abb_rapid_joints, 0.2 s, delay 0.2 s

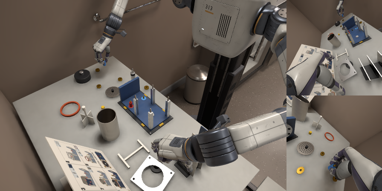R joints 3 103 -37 116 43 -20 58, 445 -461 996, 7 0 -100, 100 3 7, 8, tips 15 33 124, 24 56 125, 7 56 125, -10 42 56, -22 42 51. L joints 78 40 -72 63 110 -76 -62, 646 227 1085, 0 0 -100, -17 99 0, 96, tips 15 12 123, 23 -106 124, 6 -106 125, -10 -41 66, -21 -39 60. Torso joints 808. Base. Camera 907 404 1678, -46 -53 -71, -73 68 -3
T_ROB_R: MoveAbsJ [2.8,103.0,-37.3,116.3,43.4,-19.8,57.6], vmax, fine, tool0;
T_ROB_R: g_MoveTo 8.1;
T_ROB_R: Set_thumb [15.2,32.8,124.1];
T_ROB_R: Set_index [23.9,55.5,125.2];
T_ROB_R: Set_middle [6.6,56.2,125.0];
T_ROB_R: Set_ring [-10.3,42.0,56.0];
T_ROB_R: Set_little [-22.0,41.9,50.7];
T_ROB_L: MoveAbsJ [78.0,40.1,-72.3,63.1,109.7,-75.8,-62.0], vmax, fine, tool0;
T_ROB_L: g_MoveTo 96.0;
T_ROB_L: Set_thumb [15.1,12.3,123.0];
T_ROB_L: Set_index [23.2,-105.6,124.3];
T_ROB_L: Set_middle [6.0,-106.2,125.3];
T_ROB_L: Set_ring [-9.7,-40.5,66.3];
T_ROB_L: Set_little [-21.5,-38.8,59.8];
Set_torso [808.4];
Set_base [0.0,0.0,0.0];

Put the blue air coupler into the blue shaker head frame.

T_ROB_R: MoveAbsJ [-2.7,100.0,-21.8,129.1,50.0,-30.6,47.2], vmax, fine, tool0;
T_ROB_R: g_MoveTo 0.0;
T_ROB_R: Set_thumb [16.2,46.0,120.1];
T_ROB_R: Set_index [22.3,49.4,122.8];
T_ROB_R: Set_middle [6.1,50.4,122.2];
T_ROB_R: Set_ring [-10.5,42.2,55.9];
T_ROB_R: Set_little [-21.3,41.1,51.4];
T_ROB_L: MoveAbsJ [78.0,40.1,-72.3,63.2,109.7,-75.8,-61.9], vmax, fine, tool0;
T_ROB_L: Set_thumb [15.1,12.0,123.1];
T_ROB_L: Set_index [22.6,-105.7,124.2];
T_ROB_L: Set_middle [5.5,-106.2,125.3];
T_ROB_L: Set_ring [-9.7,-40.7,66.3];
T_ROB_L: Set_little [-21.4,-38.8,59.7];
